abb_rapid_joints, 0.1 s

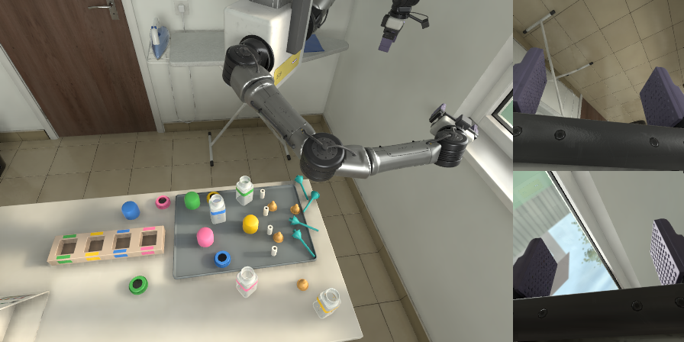R joints 77 27 -73 70 -29 49 -60, 654 -20 422, 4 99 -11, -96 7 26, 94. L joints -16 116 26 130 115 -81 47, 355 346 429, 0 0 -100, 0 -100 0, 94. Torso joints 402. Base. Camera 483 -913 940, -31 58 -76, 85 52 5
T_ROB_R: MoveAbsJ [77.1,27.1,-72.5,69.9,-29.2,49.3,-60.3], vmax, fine, tool0;
T_ROB_R: g_MoveTo 94.0;
T_ROB_L: MoveAbsJ [-15.9,115.9,26.5,129.9,114.7,-80.6,47.5], vmax, fine, tool0;
T_ROB_L: g_MoveTo 94.0;
Set_torso [401.7];
Set_base [0.0,0.0,0.0];

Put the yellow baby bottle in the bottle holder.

T_ROB_R: MoveAbsJ [72.3,30.8,-69.4,71.3,-14.8,36.5,-44.6], vmax, fine, tool0;
